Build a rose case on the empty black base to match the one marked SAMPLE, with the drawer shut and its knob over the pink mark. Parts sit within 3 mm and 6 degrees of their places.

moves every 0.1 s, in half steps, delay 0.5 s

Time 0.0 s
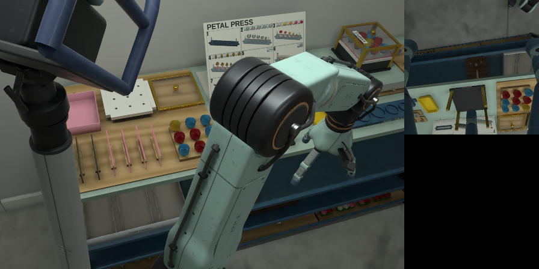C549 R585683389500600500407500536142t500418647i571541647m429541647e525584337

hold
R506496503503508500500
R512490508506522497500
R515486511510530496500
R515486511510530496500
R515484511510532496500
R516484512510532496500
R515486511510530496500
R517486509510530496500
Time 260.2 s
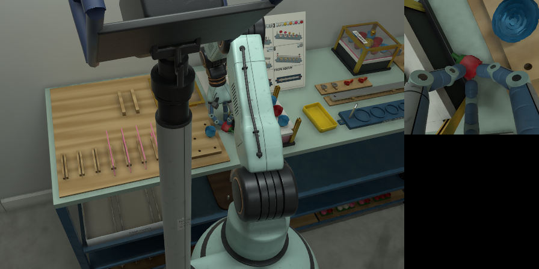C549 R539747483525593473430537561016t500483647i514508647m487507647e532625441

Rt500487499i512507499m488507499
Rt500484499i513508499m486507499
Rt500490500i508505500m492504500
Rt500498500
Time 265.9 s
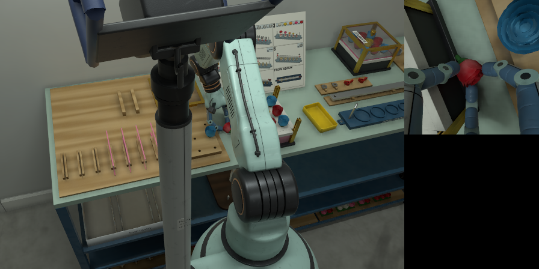C549 R541751481540587470434550556032t500474646i520512646m480511645e527632444

Rt500506498i494494497m504496498
Rt500507498i493493497m505496498
hold
hold
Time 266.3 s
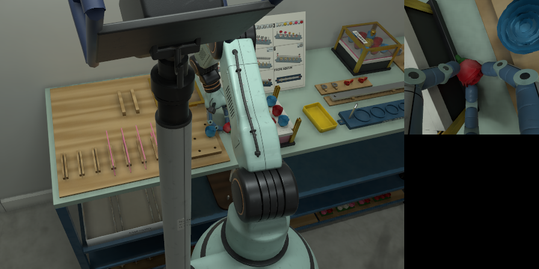C549 R541751481539587470434550556032t500474646i520512646m481511645e527632444

Rt500508497
hold
R500500503
R500498508
R499498511t500505498i497495498m501498499
R498500510
R497502511t500505498i497496498m501498499
R495502513500500500500t500506498i495496498m504499499
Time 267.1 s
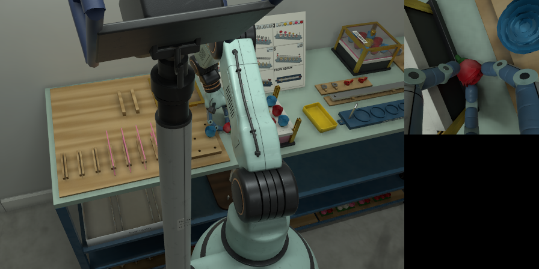C549 R541751482539587470434550556031t500474646i520511646m482511645e527632444

R495502513t500507498
R495502513t500508498i494496498m504499499
R497504511500500500500i493496498m504498499
R495504513i493497497m502497499
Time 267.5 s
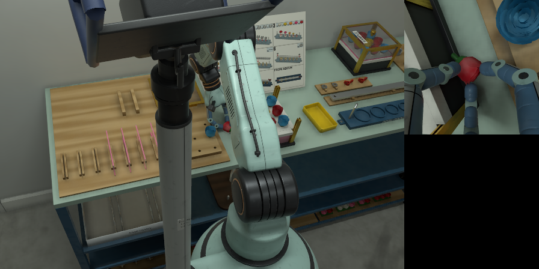C549 R540750483540587470434550556028t500475645i520509645m483509644e527632444

R500500500m502499499
R500504497t500508498i494499498m500501500
Rt500505498i499499499m497502501
Rm497501501
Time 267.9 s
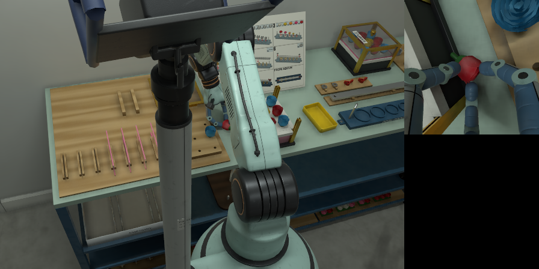C549 R540750486540586469434550556026t500475646i520509645m486508643e527634445

Rm498501501
hold
R500500500500500500500
hold
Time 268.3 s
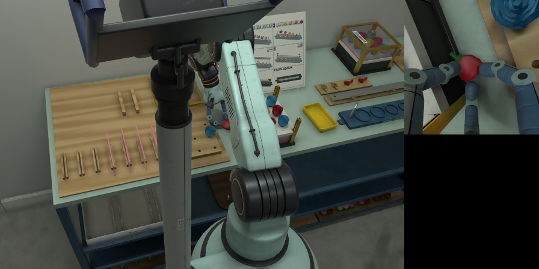C549 R539750486540586469434550556025t500475646i518510645m487508643e527635445

Rt500505499i498498500
hold
hold
R500500500
hold
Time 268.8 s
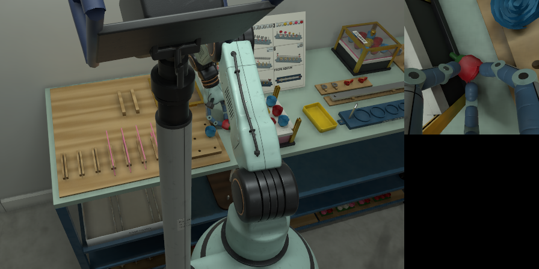C549 R540750486540586469434551556026t500476645i519510645m484509644e527635445

Rt500505499i497497499m501499500
R500502500
R500500500i497497499m502499500
hold
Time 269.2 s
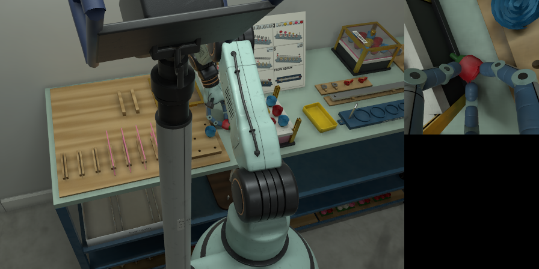C549 R540750486540586469434550556026t500476646i519510646m484509644e527634445

Rt500505498i496497498m502498499
Rm503498499
R500502500t500504499i497498499m502498499
R500506500t500501500i499499500m501500500
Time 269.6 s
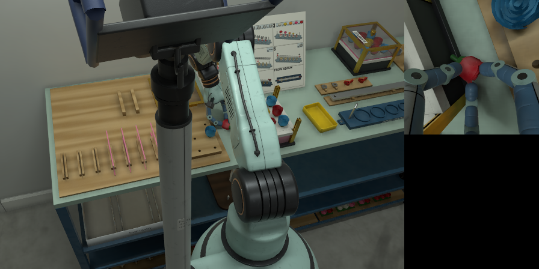C549 R540749486540586469434550556025t500477646i518510646m484509644e527634445

R499508501501500501500t500498500i501501500m499501500
Rt500497500i503502500m497502500
Rt500498499i504503500m496502500
hold
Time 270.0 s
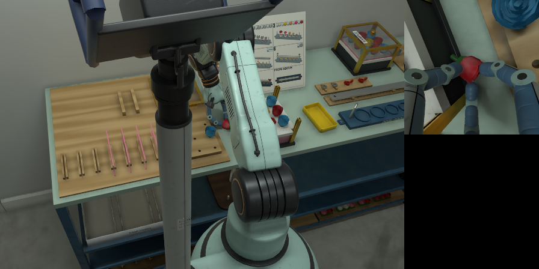C549 R539749486540586469434550556025t500478646i518510646m484509645e527634445

Rm498501500
hold
Rt500498500i503502500m496502501
Rm495503502
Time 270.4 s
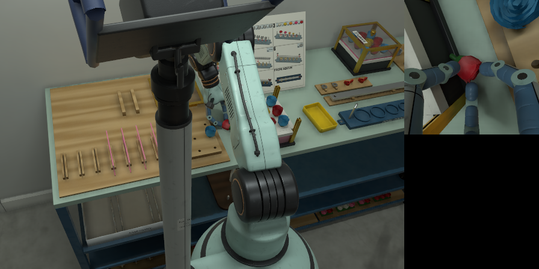C549 R539750486540587470434550556030t500473646i520511646m483510644e527635445

Rt500496501i503502501m495503502
Rt500499501i502502501m496502501
hold
hold
hold
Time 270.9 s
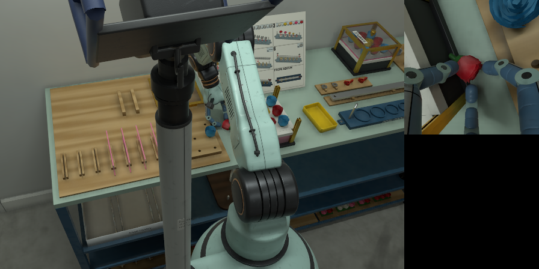C549 R539750486539587470434550556037t500471646i523513646m479512645e527635445

R501500499496498498500
R501500499493496498500m499501500
R500500497492496497500
R500498497492496497500
R500500497490496495500
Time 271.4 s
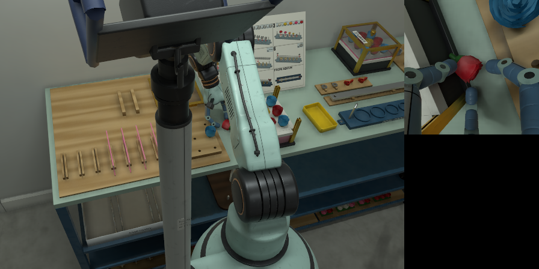C549 R539750486539587470434550556044t500470647i526515647m474515646e527635445

R500500497492496497500t500499500i501501500
R500500497493496495500
R501500499493494495500
R501500499492494497500
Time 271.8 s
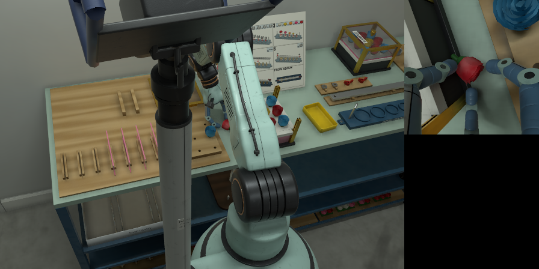C549 R540750486542584466433554551044t500470647i526515647m474515646e526637446

R502500496492496497500
R502502493
R502502493
hold
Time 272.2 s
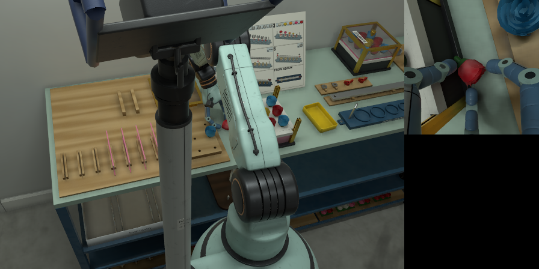C549 R540750485545581463434558547046t500469647i527516647m473515646e526639447

hold
Rt500501500i499499500m501499500
hold
R500502500t500502500
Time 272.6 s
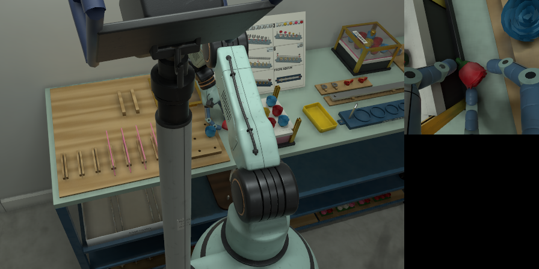C549 R540750484548579461433562542046t500469647i527516647m473515646e525641447

Rt500503499i496498499m503498499
R500504500t500501500i499500500m501500500
hold
R500502500i501500500
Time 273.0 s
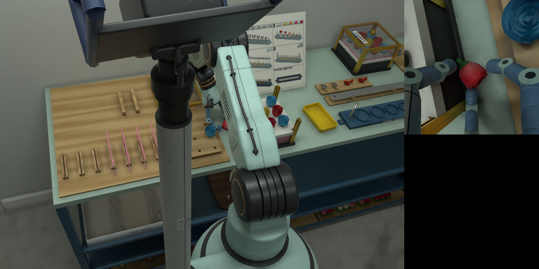C549 R540750484548579461433561542045t500470647i526515647m474515646e525641447

R500502500
R500504500t500501500
hold
hold
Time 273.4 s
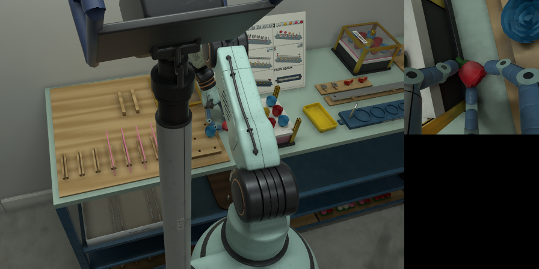C549 R540751484548579461433562542041t500471646i524514646m475514646e525641447

R500502500499500499500t500501500i499501500m500499500
Rt500503499i497500499m502498499
Rt500506498i493497498m507496498
Rt500509497i490495496m511494496
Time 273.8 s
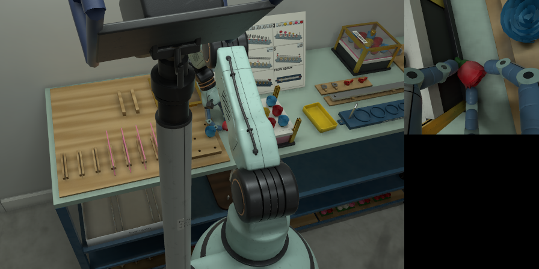C549 R540751484548579461433561542041t500472647i524513646m475515646e525642447

Rt500506498i493496497m508496497
Rt500504499i495497498m505497498
hold
Rm505497498
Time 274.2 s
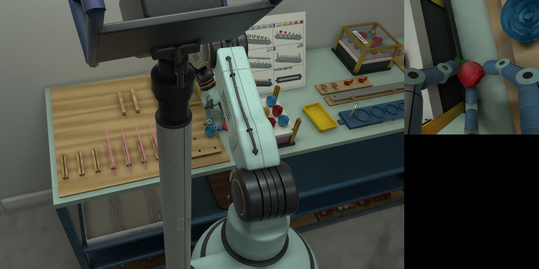C549 R540751484548578460434562542035t500475646i522513645m477513646e525642448

hold
Rt500505498m506497498
hold
Ri494497498
Ri494496498m506496498
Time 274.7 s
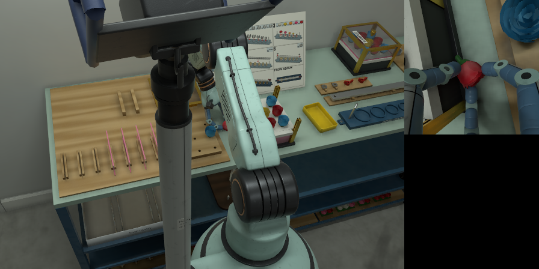C549 R540751484548578460434562542033t500476646i521512645m478512645e525642448

hold
Rt500505498m507496497
Ri493496497
hold
Rt500506498
Rm507495497
Rm508495497
R500496500i492495497
R500494500
R500494500
R500492500
R500490500
R500492500
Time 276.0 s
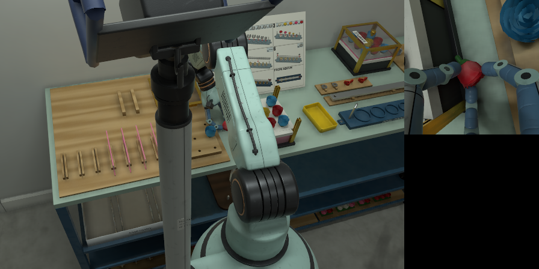C549 R540751484548578460434562542032t500476646i521512645m479512645e525642448

R499492499
R499494499
R500494500
hold
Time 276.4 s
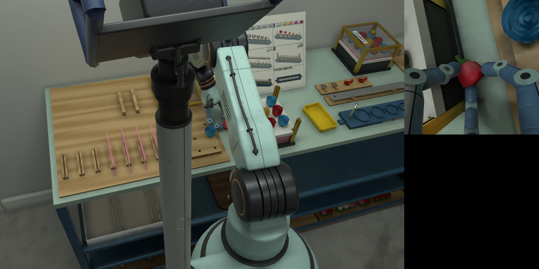C549 R540750484548578460434562542032t500476646i520511645m479512645e525641447

hold
hold
hold
R499496501500502500500
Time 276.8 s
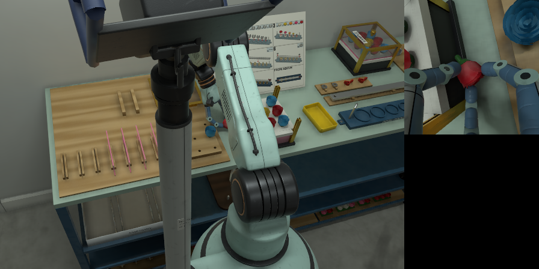C549 R540748484548578460434562542032t500476646i520511645m479512645e525640447

R499492501
R499490501500504500500
R496488501501504501500
R494488503508506503500
R494488503513508505500
R493486501515510508500
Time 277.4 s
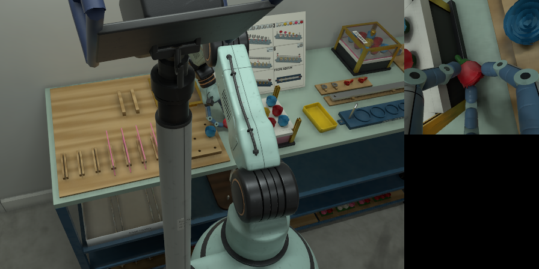C549 R540747484548578460434562542032t500476646i520511645m479512645e525639447

R491486502517512509500i494495497
R487486504517514509500
R484484506517516509500
R481484509517518509500
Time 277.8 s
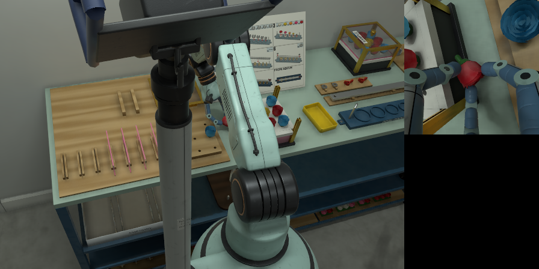C549 R539745484546580461435560546032t500476646i520511645m479512645e525637446

R480486510517518509500
R480488510518518511500
R478488509518520511500
R476488506519522512500
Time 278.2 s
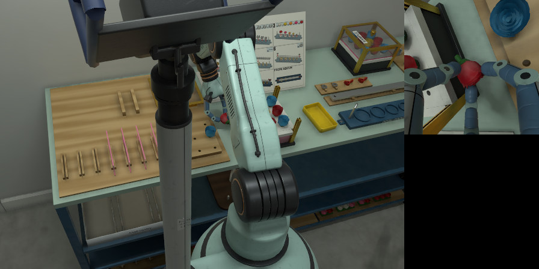C549 R536742485536587468436549560032t500476646i520511645m479512645e527628442

R474490504519524512500
R470492500521526514500
R466492496522524515500
R462492491522522515500
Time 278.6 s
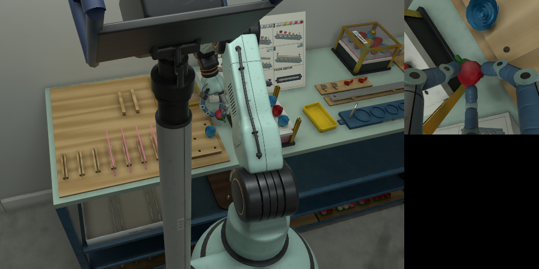C549 R532739487525594475443535574032t500476646i521511645m479512645e529623439

R461492490523518514500m506495497
R461494490523512514500
R462494488524504511500
R467496487524500511500
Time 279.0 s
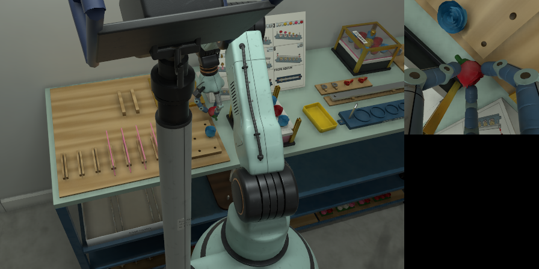C549 R525738488513598486455518587032t500476646i521511645m479512645e530616434

R472498487525496510500
R481500485524496508500
R485500484524496508500
R489502483527496508500
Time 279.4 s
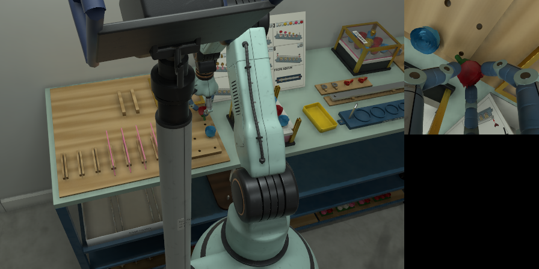C549 R516736486502600502464498593032t500476646i520511645m479511645e529608427

R491504481525496507500
R492504480524496508500
R494504478524498508500
R497504481525498510500
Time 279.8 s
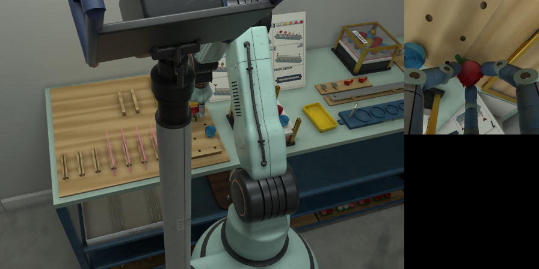C549 R511736484496598518464481591032t500476646i520511645m479511645e528605423

R498504483527498508500
R499504484525500507500
R499506487524500508500
R499508490524498508500
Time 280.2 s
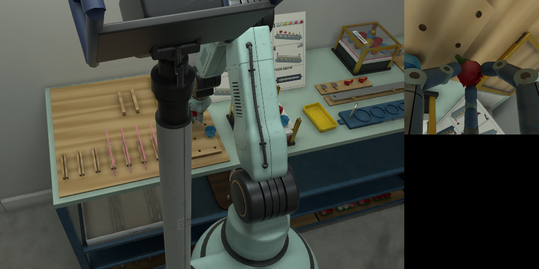C549 R509736481489593536463462585031t500476646i520511645m479511645e528601419

R500508492524498508500
R502508493521500508500
R500506494518500505500
R500506497514500503500
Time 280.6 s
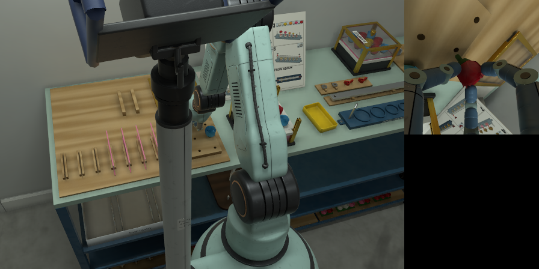C549 R508737477483582554465443575031t500476646i520511645m479511645e527602420

R500504497510500505500
R500502500506500503500
hold
R500500500
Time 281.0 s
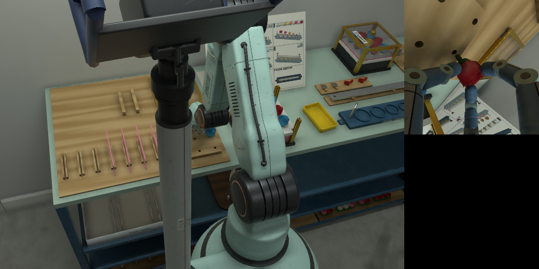C549 R508738476478572565468431565031t500476646i520511645m479511645e526606424

hold
hold
R503504500
R504506499
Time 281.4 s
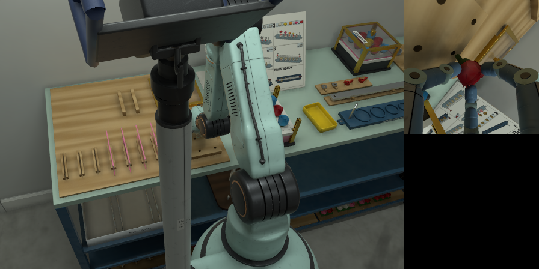C549 R508739476476566571470426560031t500476646i520511645m479511645e525610427

R503508497
R501508499
hold
hold
hold
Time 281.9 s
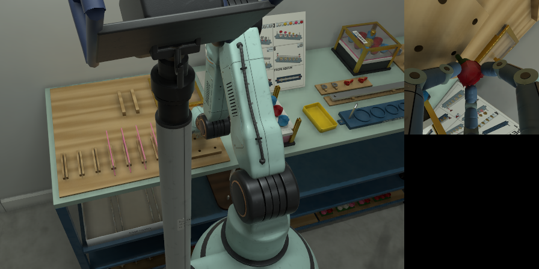C549 R509739476476566571470425560031t500476646i520511645m479511645e525611428

hold
R500502500
R500504500
R501504501501500499500
R501504501
hold
R500500500
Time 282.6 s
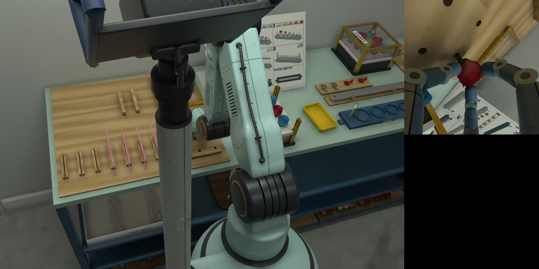C549 R509740475476566571470425560031t500476646i520511645m479511645e525612429

hold
hold
hold
hold
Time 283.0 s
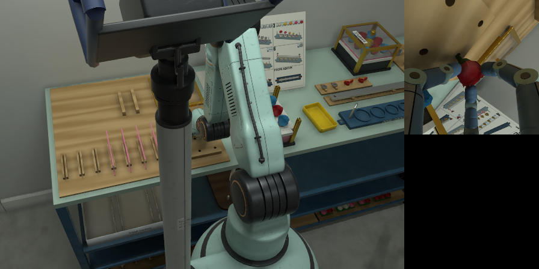C549 R509741476476566571470425559031t500476646i520511645m479511645e524613430

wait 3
R497500500
hold
R500500500
Rt500507498i495495498m506496498
hold
hold
Rt500508497i493495498m509495497
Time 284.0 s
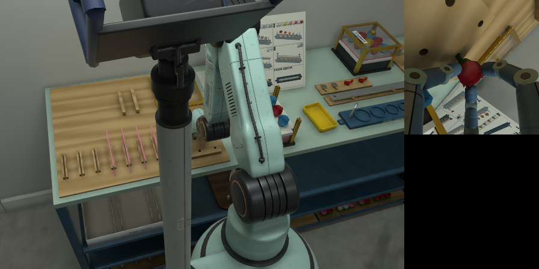C549 R509741476476566571470425559031t500476646i520511645m479511645e524613429

R499502501t500506498i495498499m507495497
Rt500504498i497501500m505496498
R500502500m505495498
hold
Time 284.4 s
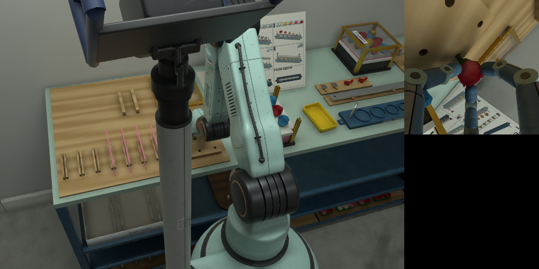C549 R509741476476566571470425559030t500477646i520509645m479511646e524613430

R499504499
R499504499
R500500500i497499499m507493497
Ri496499498m508492496
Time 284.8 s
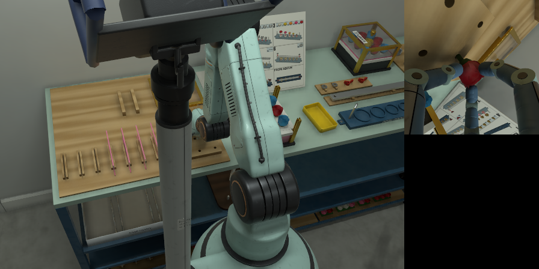C549 R509741476476566571470425559028t500478645i519509645m479512646e524613430

hold
hold
Ri497499499
hold
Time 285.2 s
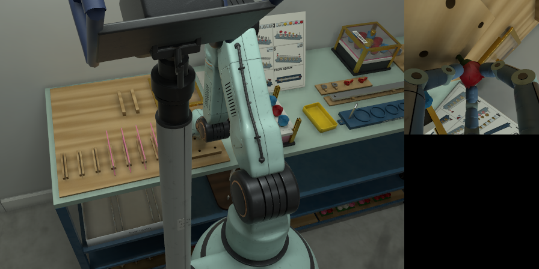C549 R509741476476566571470425559028t500479645i518510645m479513646e524613430

Rt500504499i495499499m509493496
R500500500t500505498i494498498m510492495
R500498500
R500498503t500504499i496500498m508493496
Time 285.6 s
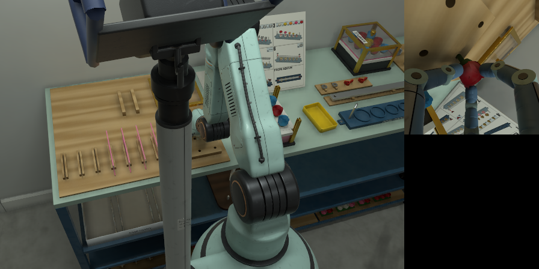C549 R509741476476566571470425559028t500479645i518510645m479512646e524613430

R501500504t500503499i498501499m507495497
hold
hold
hold
R501500499
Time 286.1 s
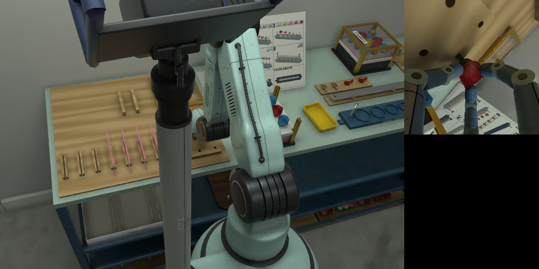C549 R509741476476566571470425559028t500479645i517510645m479511646e524613430

hold
R503500500
hold
hold
hold
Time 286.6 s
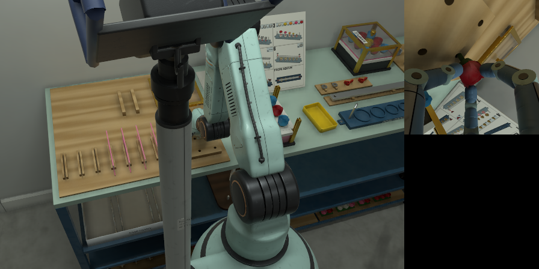C549 R509741476476566571470425559028t500478645i518510645m479511646e524613430

hold
R501500499
R501502499
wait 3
R500502500
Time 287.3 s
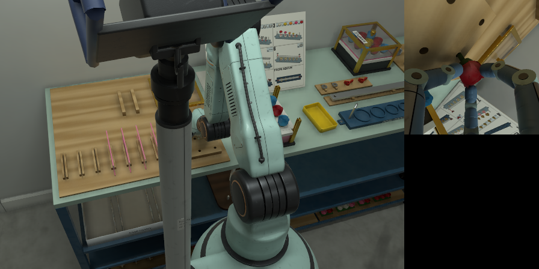C549 R510741476476566571470425559028t500478645i518510645m479511646e525613430

hold
hold
Rm508496497
hold
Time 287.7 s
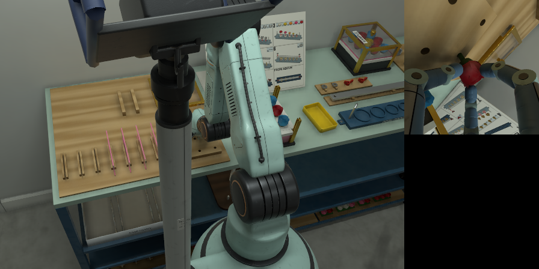C549 R510741476476566571470425559028t500478645i518510645m479511646e525613430

Rt500502499
R500504500
R500506500m508495496
R500506500
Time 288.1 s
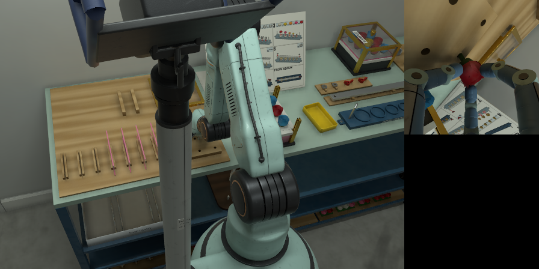C549 R510742476476566571470425559028t500478645i518511645m479511646e525613430

R500506500
R500506500
R500506500
R500504500
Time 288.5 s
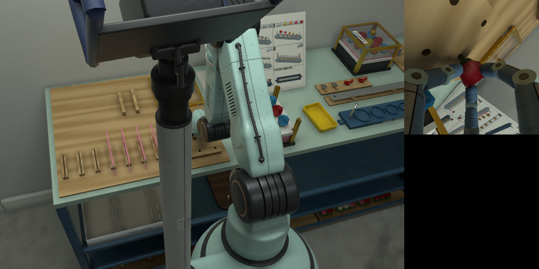C549 R510742476476566571470425559029t500478645i518511645m479512646e525614431

R500504500
hold
R500500500t500503500i495500499m508494497
Rt500503499i494499498m508494496
